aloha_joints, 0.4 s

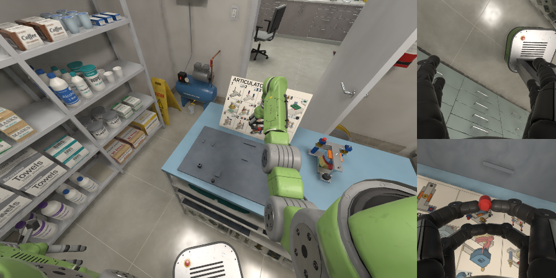R joints 18 28 50 33 132 133 39, 625 -375 112, 9 -2 -100, 27 96 0, 10, tips 18 -14 130, 18 12 131, -18 6 129, -18 -6 130. L joints 66 -50 88 79 105 164 130, 202 462 86, 0 0 -100, 0 -100 0, 126, tips 18 74 147, 18 -74 147, -18 -74 147, -18 74 147. Torso joints 757. Base. Head -10 50. Camera 109 -14 699, 63 -11 -77, -17 -98 0
[1.144, -0.870, 1.545, 1.386, 1.838, 2.871, 2.264, 1.00, 0.018, 0.074, 0.147, 0.018, -0.074, 0.147, -0.018, -0.074, 0.147, -0.018, 0.074, 0.147, 0.319, 0.481, 0.869, 0.572, 2.299, 2.315, 0.675, 0.08, 0.018, -0.014, 0.130, 0.018, 0.012, 0.131, -0.018, 0.006, 0.129, -0.018, -0.006, 0.130, 0.757, 0.000, 0.000, 0.000, -0.174, 0.877]

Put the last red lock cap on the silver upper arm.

[1.143, -0.869, 1.544, 1.387, 1.837, 2.870, 2.265, 1.00, 0.018, 0.074, 0.147, 0.018, -0.074, 0.147, -0.018, -0.074, 0.147, -0.018, 0.074, 0.147, 0.513, 0.462, 0.993, 0.462, 2.305, 2.353, 0.139, 0.00, 0.019, -0.008, 0.128, 0.018, 0.000, 0.124, -0.018, -0.001, 0.125, -0.018, 0.001, 0.125, 0.757, 0.000, 0.000, 0.000, -0.173, 0.877]
